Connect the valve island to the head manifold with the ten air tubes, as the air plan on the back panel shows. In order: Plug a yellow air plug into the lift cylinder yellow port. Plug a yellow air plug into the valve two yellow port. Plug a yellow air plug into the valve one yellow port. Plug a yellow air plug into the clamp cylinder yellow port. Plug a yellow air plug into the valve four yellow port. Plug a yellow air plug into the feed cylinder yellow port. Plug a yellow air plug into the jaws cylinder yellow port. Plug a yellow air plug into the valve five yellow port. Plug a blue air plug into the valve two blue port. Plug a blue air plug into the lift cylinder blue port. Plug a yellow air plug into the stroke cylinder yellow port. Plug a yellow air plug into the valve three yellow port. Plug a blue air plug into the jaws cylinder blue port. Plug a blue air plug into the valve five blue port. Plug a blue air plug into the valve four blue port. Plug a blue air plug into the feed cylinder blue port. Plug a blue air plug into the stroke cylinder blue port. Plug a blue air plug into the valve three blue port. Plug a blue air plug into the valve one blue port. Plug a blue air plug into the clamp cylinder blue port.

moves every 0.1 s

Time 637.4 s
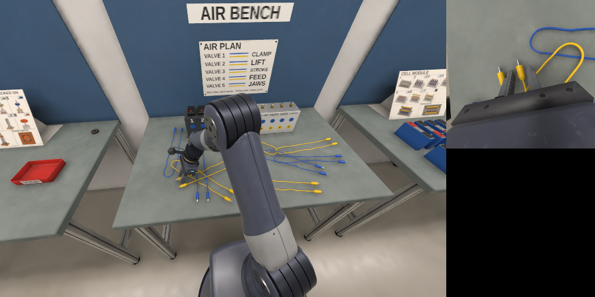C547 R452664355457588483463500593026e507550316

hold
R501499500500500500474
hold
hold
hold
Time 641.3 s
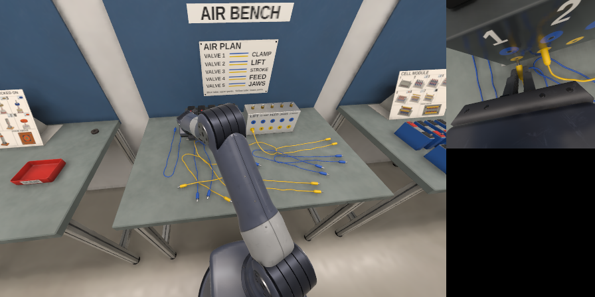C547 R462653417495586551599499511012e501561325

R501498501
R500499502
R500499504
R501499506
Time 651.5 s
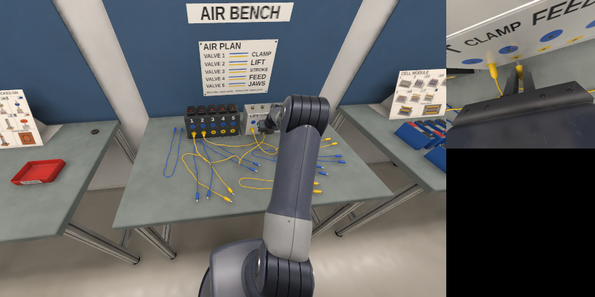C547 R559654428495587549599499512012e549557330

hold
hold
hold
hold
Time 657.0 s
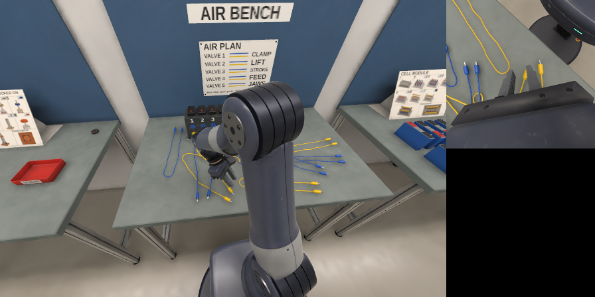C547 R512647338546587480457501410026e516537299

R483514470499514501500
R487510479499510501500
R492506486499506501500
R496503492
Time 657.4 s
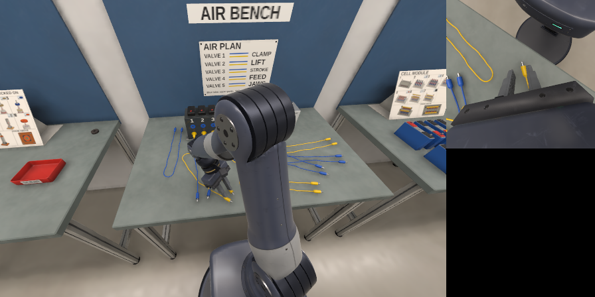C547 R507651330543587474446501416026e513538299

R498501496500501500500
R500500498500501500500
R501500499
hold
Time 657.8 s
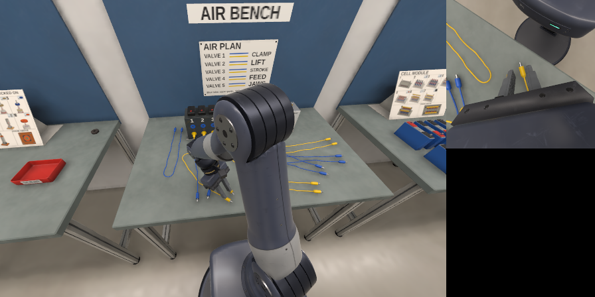C547 R507652329542587473445500416026e513538299

hold
hold
hold
R501500501
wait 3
R502507499
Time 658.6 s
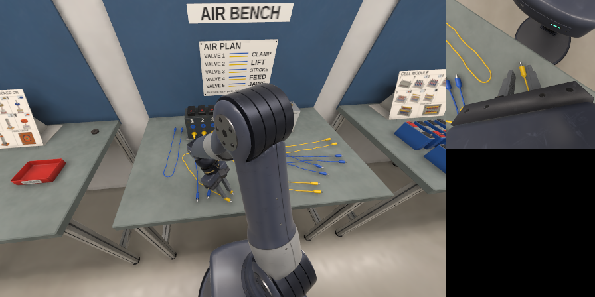C547 R507652329542587473445500416026e513538299

R503515499
R502521500
R501522500
R501518499500499501500
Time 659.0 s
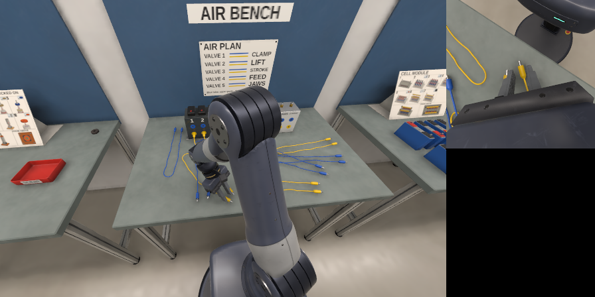C547 R507660329542586473445500416026e510542304

R501512499
R501506499
R501503500
R501501500
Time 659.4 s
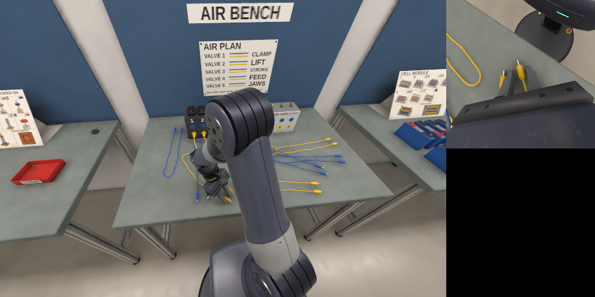C547 R508663329542587473446500416026e509543306

hold
R501500500501500500474
hold
R501500499500500500500
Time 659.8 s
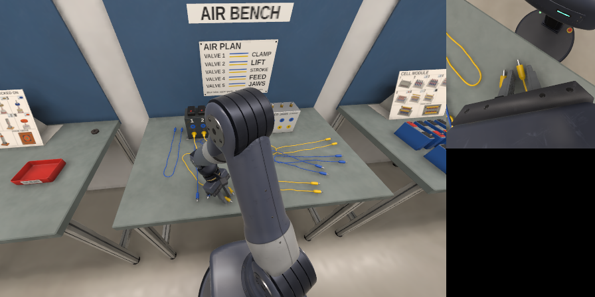C547 R508663329542587474446501416026e509543306

hold
hold
R501500500
hold
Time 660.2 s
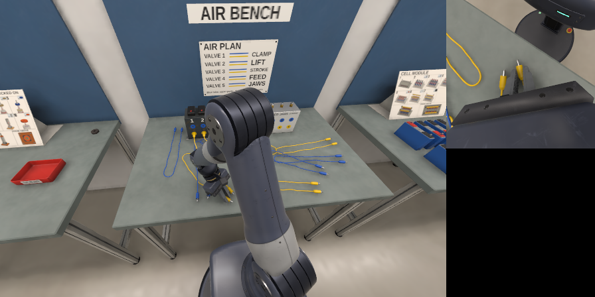C547 R508663329542587473446500416013e509543306

hold
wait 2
R501493500
R501483500500498500500
R500467503500492500500
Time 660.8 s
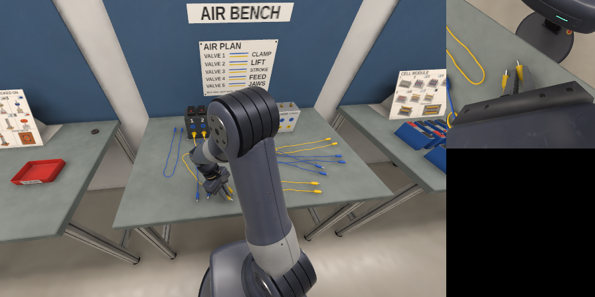C547 R508660329542587474447500415012e510541304

R500453508500485500500
R500445514500479500500
R501444521500474500500
R500450532500470500500
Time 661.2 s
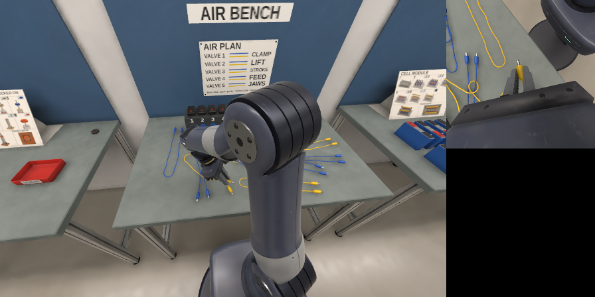C547 R507636337548587490480501402012e517534291

R499459544500467499500
R499472554500464499500
R500484559500462500500
R499493561501461500500
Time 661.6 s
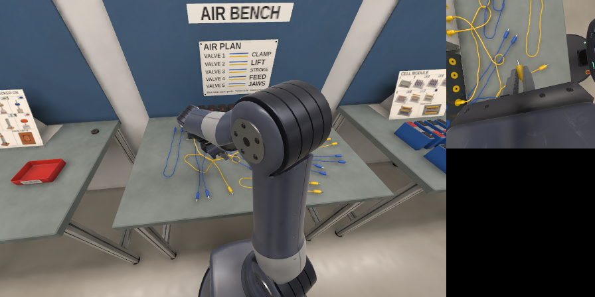C547 R506626357548587513526500403012e519533290

R499497563501460500500
R499500563501460500500
R499502564501460501500
R498507563501461501500
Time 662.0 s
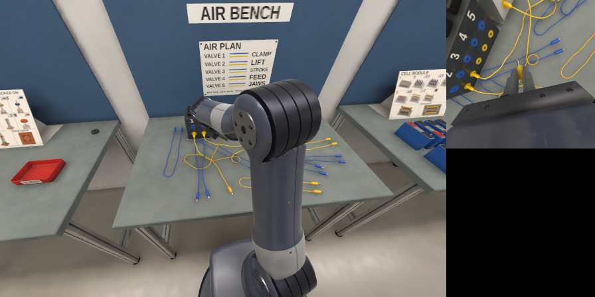C547 R505625384532587537576500435012e520535297

R499514559501463500500
R499528552501465500500
R499539544501468501500
R499544535501472501500
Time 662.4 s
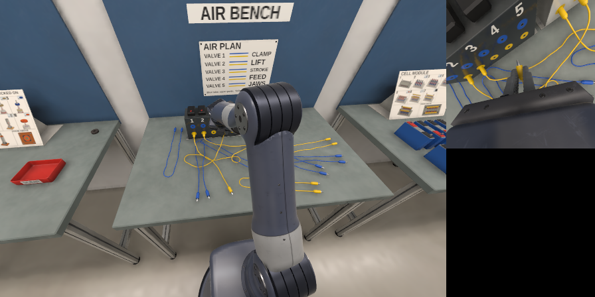C547 R504636407510587548598499481012e521542310

R500543528501477501500
R500534523501484501500
R499524520500489501500
R499515515500493500500
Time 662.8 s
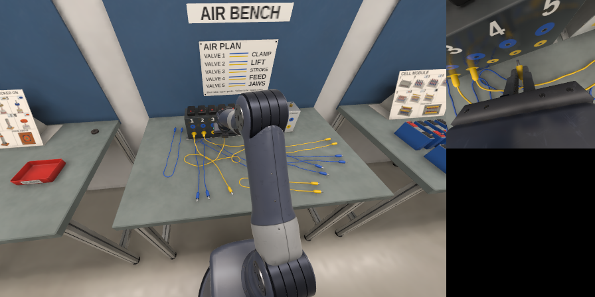C547 R503651419496587549600500508012e522551323

R500510510500495500500
R500505505
R500501502
hold
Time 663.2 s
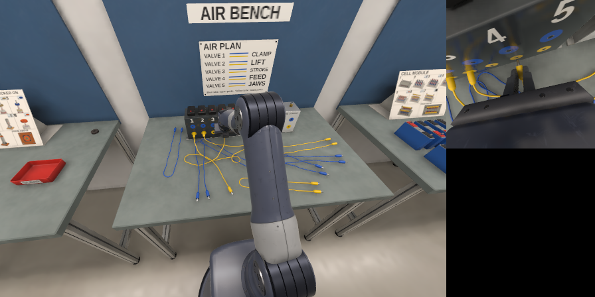C547 R503653421495587549599500511012e522554326

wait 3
R501499498
hold
hold
R500499499
hold
hold
R501498501
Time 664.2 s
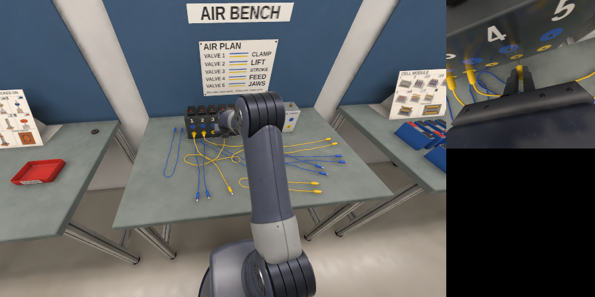C547 R503653421495587549599500511012e522554326

R500498503
hold
hold
R501498502
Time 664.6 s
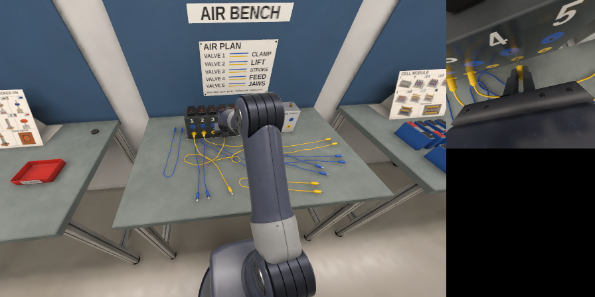C547 R503653422495587549599500511012e522554326

R500498505
R500499507
R500499508
R499499510
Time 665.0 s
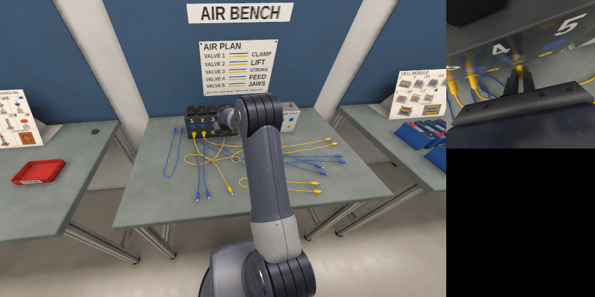C547 R503653424495587549599500511012e522556328

R499499510
R499500510
R500499509
R500499507
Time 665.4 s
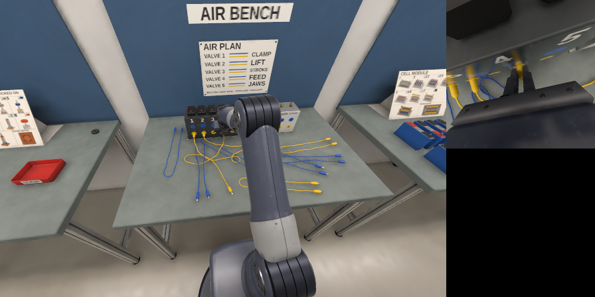C547 R502653426495588548599500511012e522557330

hold
R500499503
R500499500
R501499499
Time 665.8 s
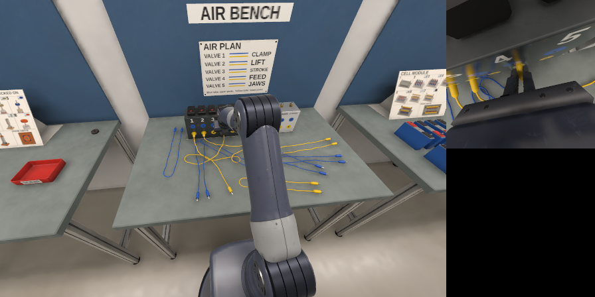C547 R502653426495587549599500511012e522557329

hold
hold
R501499499501500500514
hold
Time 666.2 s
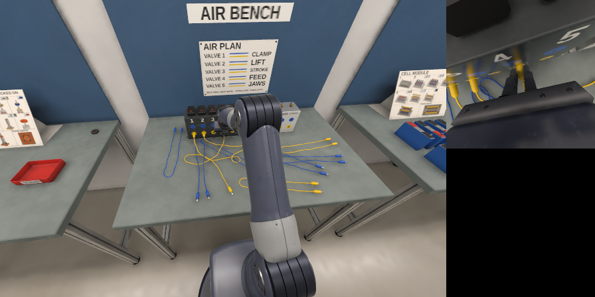C547 R502653426495587550599500511020e522557328

hold
hold
R500496497
R501490492
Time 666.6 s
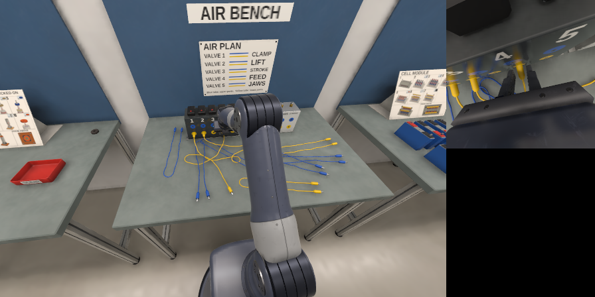C547 R502653425495587550599500511026e522556328

R501484484500495500500
R499479474500486500500
R496481468500478500500
R494486466500472500500
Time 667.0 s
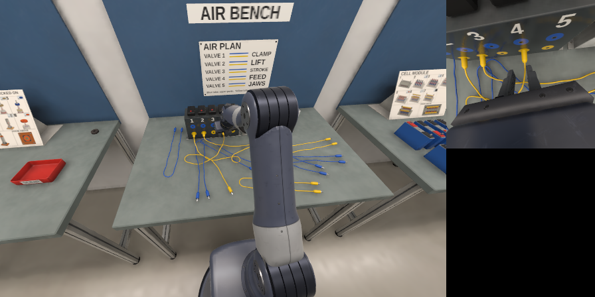C547 R501645414483587547594499535026e525548320

R492492466500468501500
R491495467499467501500
R490497468500465500500
R489498467500462500500
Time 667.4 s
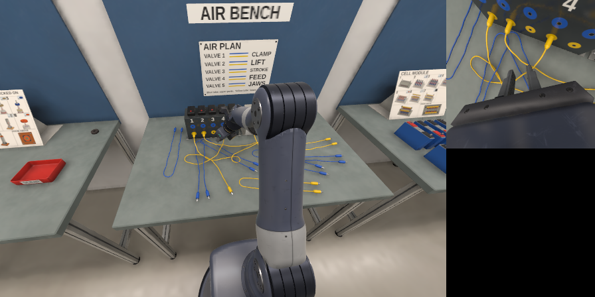C547 R497643399463587533565499576026e529543314

R489500467500461500500
R489500467500460501500
R490500467499460501500
R490500467499459500500
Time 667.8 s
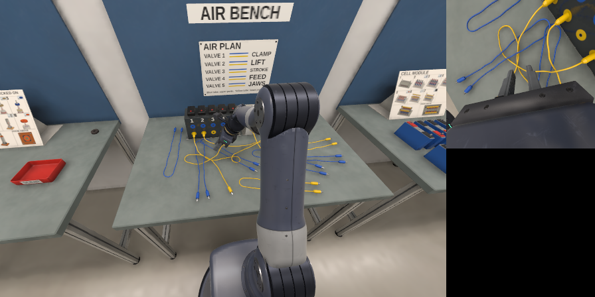C547 R492643385451587506512500599026e530543314

R489501467500459500500
R489501465500459500500
R488500463499459500500
R488500462499460500500
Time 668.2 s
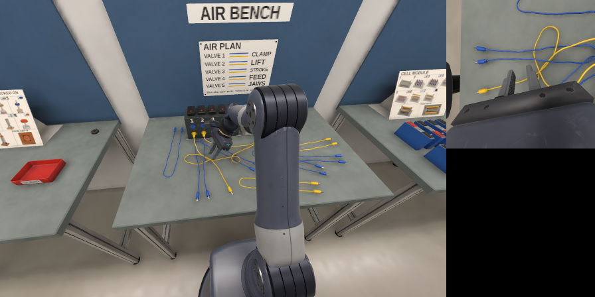C547 R487644370457587476452500588026e527545316

R487500460500462500500
R487500460500467500500
R489500466500475500500
R494500479499486500500
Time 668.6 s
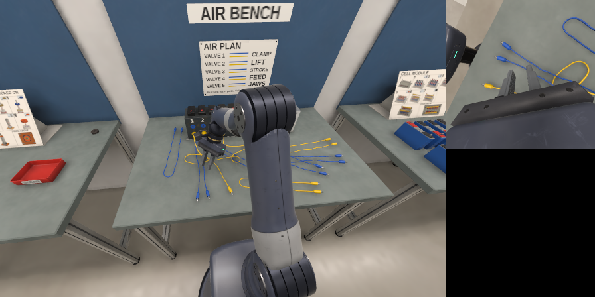C547 R482644355471587460419500559026e521545314

R498499490499494500500
hold
hold
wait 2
B500499500
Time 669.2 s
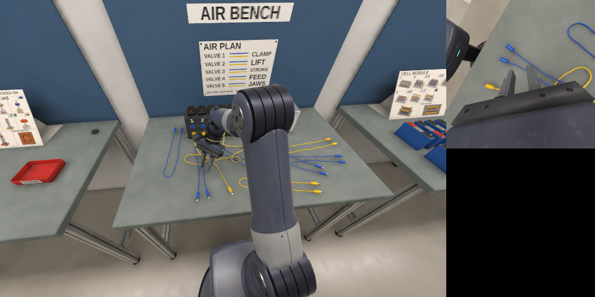C547 R482644354472587458418501557026e520545314

B502492500
B505478500
B509464500
B511452500
